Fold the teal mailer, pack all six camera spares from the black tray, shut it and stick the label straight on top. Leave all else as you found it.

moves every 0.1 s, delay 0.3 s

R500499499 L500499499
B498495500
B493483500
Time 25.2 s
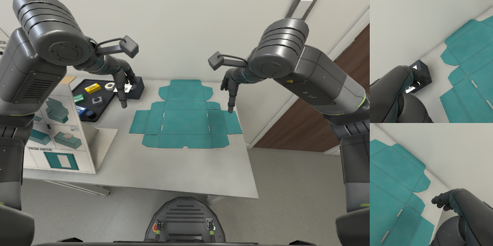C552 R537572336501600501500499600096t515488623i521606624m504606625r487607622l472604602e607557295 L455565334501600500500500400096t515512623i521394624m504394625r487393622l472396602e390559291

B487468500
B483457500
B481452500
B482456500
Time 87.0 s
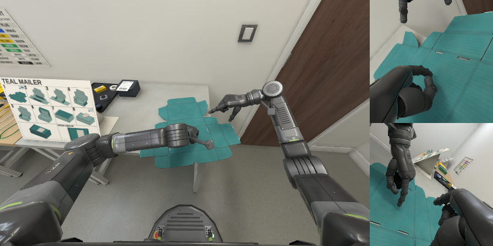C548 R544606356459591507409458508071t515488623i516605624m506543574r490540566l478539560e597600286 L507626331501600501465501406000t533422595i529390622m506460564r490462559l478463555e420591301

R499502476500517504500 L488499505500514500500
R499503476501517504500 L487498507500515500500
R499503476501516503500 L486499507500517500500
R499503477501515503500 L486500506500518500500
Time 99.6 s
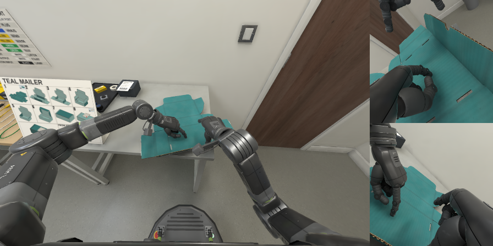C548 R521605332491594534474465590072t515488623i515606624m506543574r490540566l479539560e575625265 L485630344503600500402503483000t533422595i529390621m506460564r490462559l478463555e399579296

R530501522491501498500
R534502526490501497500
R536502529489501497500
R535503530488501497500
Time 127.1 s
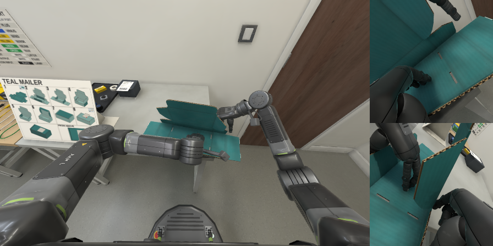C548 R543619350492600503404491525067t515488623i514596626m506543574r490540566l479539560e593607282 L516629323501600504477504403096t515512623i521396625m505395625r488394621l472397603e430585307

R515508505501502502500i500508498 Lm500508502
R515508502501502502500i500507498
R516508501501502502500
R516507500501502502500 Lm501507502
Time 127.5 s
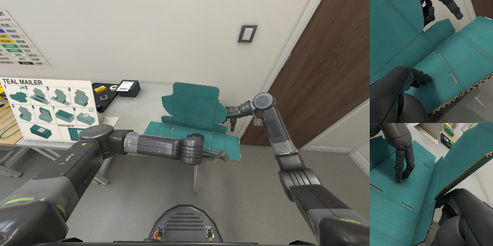C548 R549623355485599505406484529069t515488623i515600625m506543574r490540566l479539560e594607281 L516629323501600504477504403096t515512623i521396625m504395625r488394621l472397603e430585307

R517506499501503501500
R518505498500503500500
R517504496500503500500
R515502496500502500500
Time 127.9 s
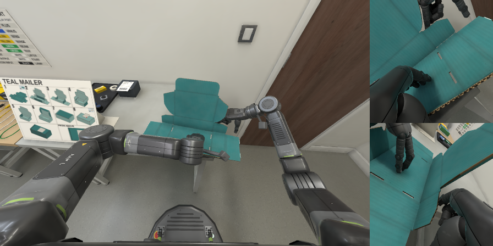C548 R555626356483598507407482531071t515488623i515605624m506543574r490540566l479539560e596608278 L516629323501600504477504403096t515512623i521396625m504395625r488394621l472397603e430585307

R509501497
hold
hold
Lm501507502
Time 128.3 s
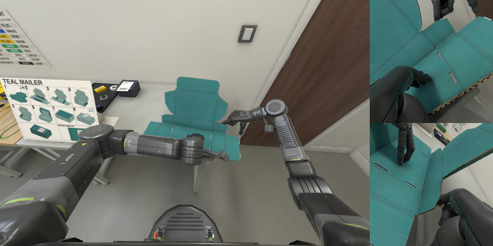C548 R562628355483598508408481535071t515488623i515605624m506543574r490540566l479539560e600608275 L516629323501600504477504403096t515512623i521396625m504394625r488394621l472397603e430585307

hold
Lm501506502
Lm501506502
R498500500 Lm501506502
Lm501506502
Lm501506502
hold
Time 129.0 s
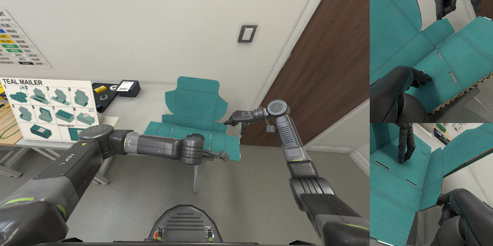C548 R562628355483598508408481535071t515488623i515605624m506543574r490540566l479539560e600608275 L516629323501600504477504403096t515512623i521396625m504394625r488394621l472397603e430585307

hold
hold
hold
hold
hold
hold
Lm502505502
hold
hold
hold
R499499500
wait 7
Lm501505502
hold
hold
hold
L498503497
L498500497
L497497498m501505501
L496494498
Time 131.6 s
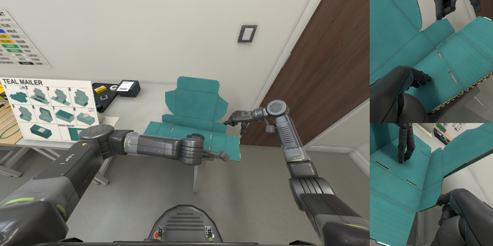C548 R562628355483598508408481535071t515488623i515605624m506543574r490540566l479539560e599608275 L516629323501600504477504403096t515512623i521396625m504394626r488394621l472397603e430585308

L490492501496500501500
L484490505494500501500m500499499
L474491510490500502500m499496499e476487500
R499499499 L466492514487500502500m499496499e470484498
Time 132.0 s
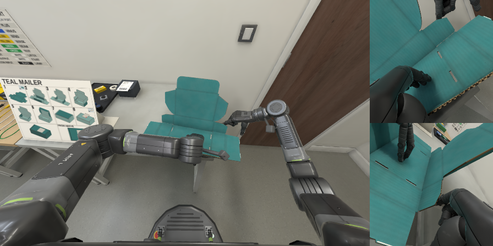C548 R562628355483598507408481535071t515488623i515605624m506543574r490540566l479539560e599608274 L515628322500600501477501403096t515512623i521396625m505397627r488394621l472397603e429585307

L461492516486499503500
L462493515486499503500
L470495512488500503500
L479497509492500502500
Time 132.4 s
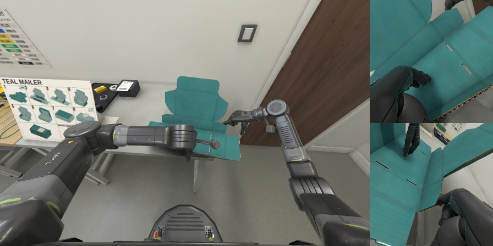C548 R562628355483598508408481535071t515488623i515605624m506543574r490540566l479539560e599608275 L504624326498599487477486404096t515512623i521396625m504394626r488394621l472397603e418579306

L489500504496500501500
L496504501
L499507499
L499507499
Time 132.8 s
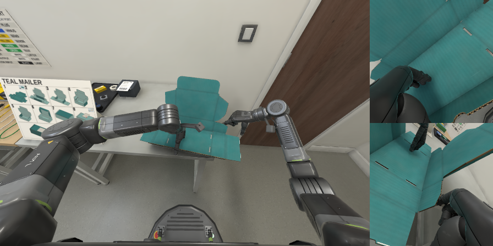C548 R562628354483598508408481535071t515488623i515605624m506543574r490540566l479539560e600608274 L494623330495596473478473406096t515512623i521396625m504394626r488394621l472397603e413576305

L499506499
hold
Lm500498500
Lt500497501
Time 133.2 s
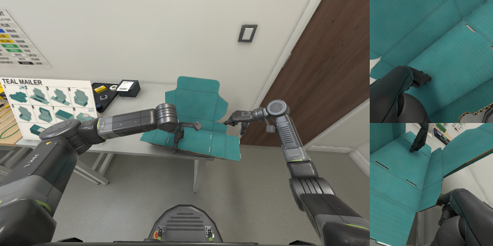C548 R562628355483598508408481535071t515488623i515605624m506543574r490540566l479539560e600608275 L493624331495596473478472406096t515513622i521396625m504395625r488394621l472397603e412577305

Lm500497500
hold
Lt501494502i501500500m500499501r500502500l499500500
L499505500t501493502i501500500
L499506501t500491503i500503501m500503501r500503500l500502501
L500506502t500488503i499500500m500502500r500506500l500503502
L500507503t500484504i499502501m500502501
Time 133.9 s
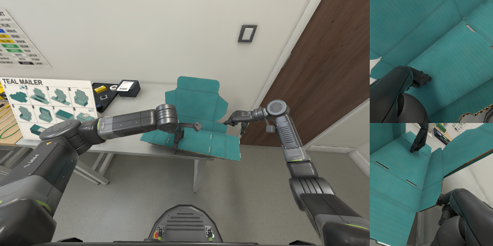C548 R562628355483598508408481535071t515488623i515605624m506543574r490540566l479539560e600608275 L493624331495596473478473406096t515514622i521397625m504395625r488395622l472398604e412577305

L500507504
L500507504m500501501
L500508504
hold
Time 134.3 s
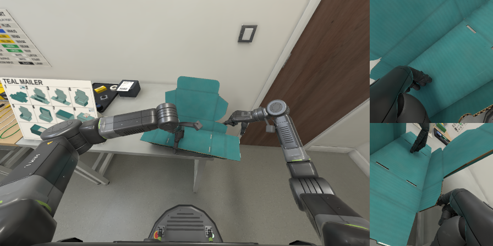C548 R562628355483598508408481535071t515488623i515605624m506543574r490540566l479539560e600608275 L493624332495596473478472406096t514514622i521400626m504398625r488401621l472402605e413577305

L499509503
hold
hold
R500499500
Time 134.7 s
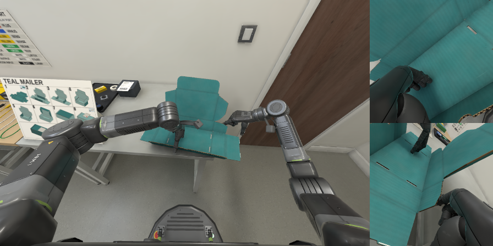C548 R562628355483598508408481535071t515488623i515605624m506543574r490540566l479539560e600608275 L494624333494596472478471407096t514515622i521400626m503400626r488401621l472402605e413577306

R504496496500502500500
R508493492500503500500
R507491488500503500500e506503487
R503492485500503500500e505505486
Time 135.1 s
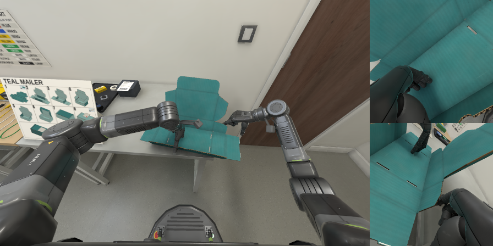C548 R562627355483598508408481535071t515488623i515605624m506543574r490540566l479539560e600608275 L494624333495596472478471407096t514515622i521400626m503401626r488401621l472402605e413577306

R498493483500504499500
R495494483499505499500i501501500
R491494483499505500500
R490495484500505501500
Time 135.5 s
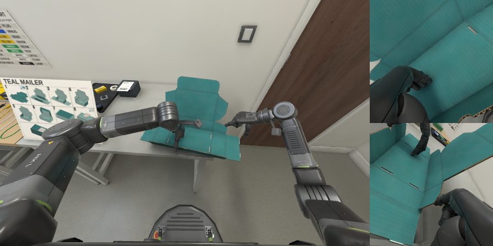C548 R564624348484598509410481540071t515488623i515605624m506543574r490540566l479539560e603610269 L494624333495596472478471407096t514515622i521400626m503401626r488401621l472402605e413577306

R488495486500505500500
R486495487500505500500
R484495489499504500500
R483497491499504500500
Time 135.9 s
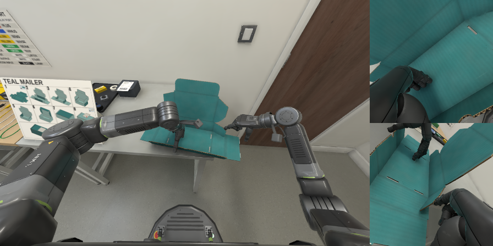C548 R562622342484598510413481546071t515488623i515605624m506543574r490540566l479539560e604612264 L494624333495596472478471407096t514515622i521400626m503401626r488401621l472402605e413577306

R481497494500503500500
R480497496500503500500
R479498499499502500500
R479498501499503499500
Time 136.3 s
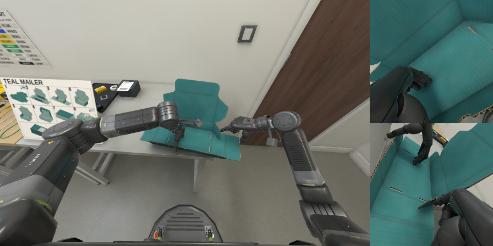C548 R556620338485598511416482551071t515488623i515605624m506543574r490540566l479539560e603614261 L494624333495596472478471407096t514515622i521400626m503401626r488401621l472402605e413577306

R478499504499504498500i501502499
R479499505498506498500
R480500505498510499500e484507507
R483501504499513499500i500505498
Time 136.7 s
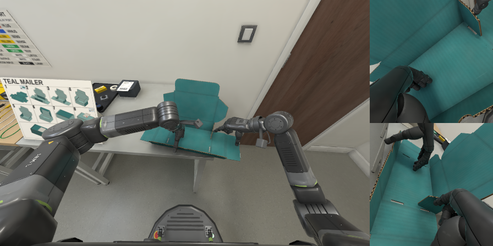C548 R547619337487599511419484556071t515488623i515604624m506543574r490540566l479539560e599616262 L494624333495596472478471407096t514515622i521400626m503401626r488401621l472402605e413577306

R489501503500510500500i500506498
Ri500507498
Ri500506498
hold
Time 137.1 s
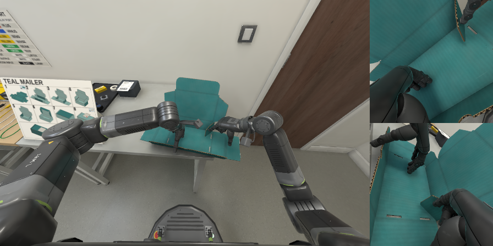C548 R540620338490599511427485567070t515488623i516603625m506543574r490540566l479539560e594618264 L494624333495596472478471407096t514515622i521400626m503400626r488401621l472402605e413577306

hold
hold
Ri500501500
R500501503
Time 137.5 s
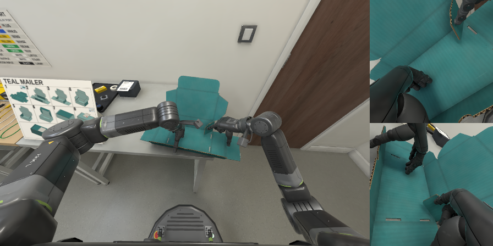C548 R540620338490599511428485567073t515488623i515608623m506543574r490540566l479539560e594618264 L494624333495596472478471407096t514515622i521400626m503400626r488401621l472402605e413577306

Ri500499500
hold
hold
hold
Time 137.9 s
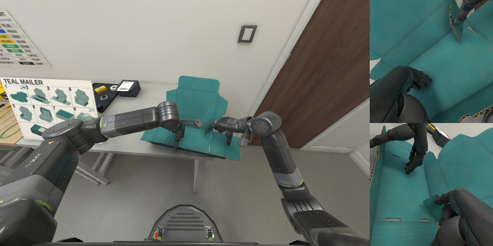C548 R540620338490599511428485567072t515488623i515606624m506543574r490540566l479539560e594618264 L494624333495596472478471407096t514515622i521400626m503400626r488401621l472402605e413577306

hold
hold
Ri499506498
hold
hold
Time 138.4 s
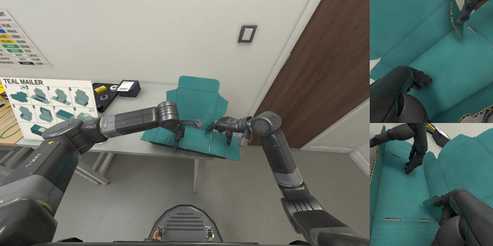C548 R540620338490599511428485567070t515488623i516603625m506543574r490540566l479539560e594618264 L494624333495596472478471407096t514515622i521400626m503400626r488401621l472402605e413577306

Ri500504498
hold
hold
R507500501500496500500i501503499
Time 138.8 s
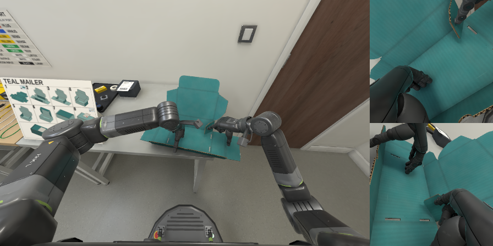C548 R540620338490599511428485567072t515488623i515607623m506543574r490540566l479539560e594618264 L494624333495596472478471407096t514515622i521400626m503400626r488401621l472402605e413577306

R518498500500491500500
R528497499500486500500
R531497497500484500500i500502499
R529499495499483499500i499500500
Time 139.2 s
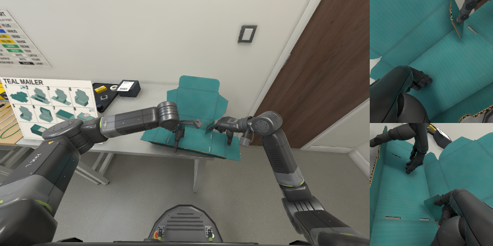C548 R543619338489599511424485563072t515488623i515606623m506543574r490540566l479539560e597617264 L494624333495596472478471407096t514515622i521400626m504400626r488401621l472402605e413577306

R526502493498483498500i500499500
R523504491498484496500
R520506489498485495500
R516505487498485495500
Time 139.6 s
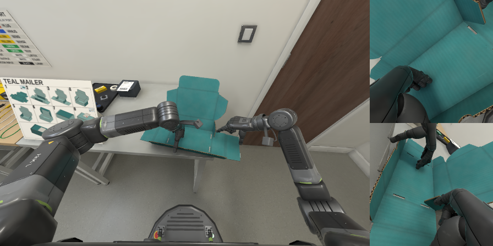C548 R554619336488599508413486547072t515488623i515606624m506543574r490540566l479539560e603613263 L494624333495596472478471407096t514515622i521400626m503400626r488401621l472402605e413577306

R512504485498486495500
R509502480498487495500e507496495
R507501474498487496500
R506500470499488497500
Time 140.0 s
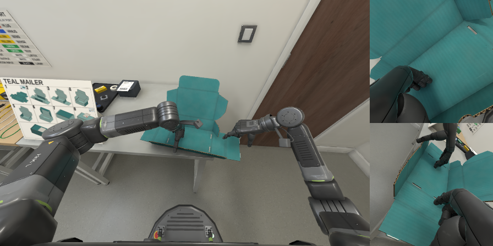C548 R562621330494600504404493526072t515488623i516606623m506543574r490540566l479539560e609608262 L494624333495596472478471407096t514515622i521400626m503400626r488401621l472402605e413577306

R505500468499489497500e515492480
R502500468499492498500e520487477
R498500470499495499500e519487477
R490501473
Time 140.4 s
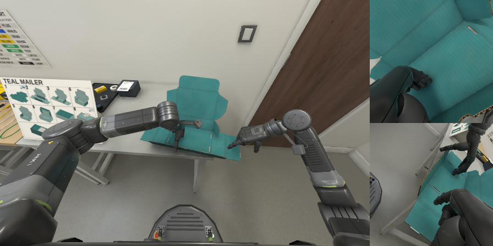C548 R565621320498600502401497511072t515488623i516606623m506543574r490540566l479539560e612607258 L494624333495596472478471407096t514515622i521400626m503400626r488401621l472402605e413577306

R482501478
R477502491
R476503506
R482503512
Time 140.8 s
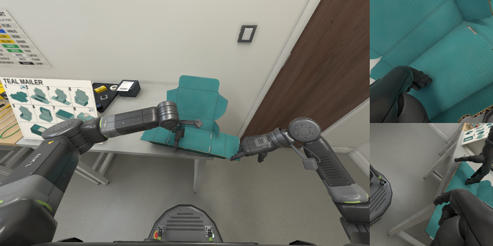C548 R562621307499600502400499505072t515488623i516606623m506543574r490540566l479539560e618604248 L493624333494596472478471407096t514515622i521400626m503400626r488401621l472402605e413577306

R491502509
hold
hold
hold
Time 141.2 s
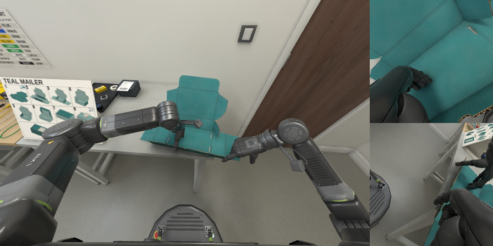C548 R556622308499600501400499505072t515488623i516606623m506543574r490540566l479539560e615606252 L494624333495596472478471407096t514515622i521400626m503401626r488401621l472402605e413577306

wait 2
R501498507
R502497513500500501500
R502496518500500503500
R502496520500500503500
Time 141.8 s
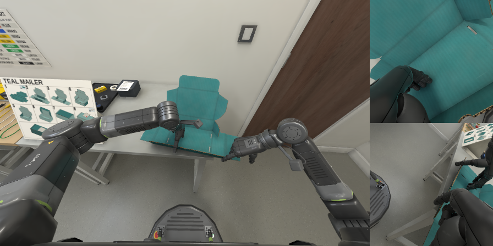C548 R556622308499600502400499505072t515488623i516606623m506543574r490540566l479539560e615606252 L494624333495596472478471407096t514515622i521400626m503400626r488401621l472402605e413577306

R501496521500500503500
R499497521500500504500i499499500
R496498520500500504500
R494498519500500504500
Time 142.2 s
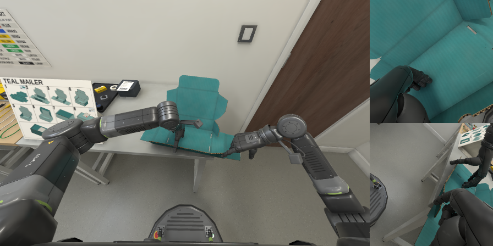C548 R557621315496600502400496505072t515488623i516606623m506543574r490540566l479539560e614606257 L494624333495596472478471407096t515514622i521400626m503399626r488401621l472402605e413577306

R492498517500500504500i498500500
R490499516500500504500
R487499515501501503500i498499500
R485500514501501502500i499497500
